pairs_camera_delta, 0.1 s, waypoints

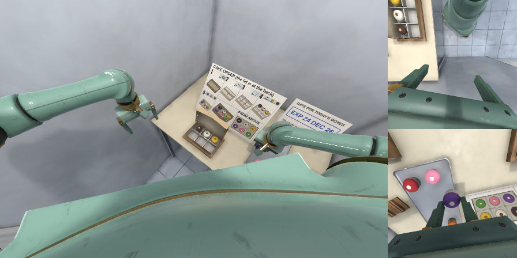R 344 93 664, 11 36 93, -77 -55 31, 39. L -216 -24 554, 3 52 85, -80 52 -29, 110. Base. Camera 720, 0 -48 -87

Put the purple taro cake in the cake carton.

R: position x=-99 y=-8 z=-10 rotation rx=+0.0 ry=+0.0 rz=+0.0 grip=-2 | L: position x=+0 y=+0 z=+0 rotation rx=+0.3 ry=+0.2 rz=-0.2 grip=+1 | base forward=+0 left=+0 turn_left=+0.0
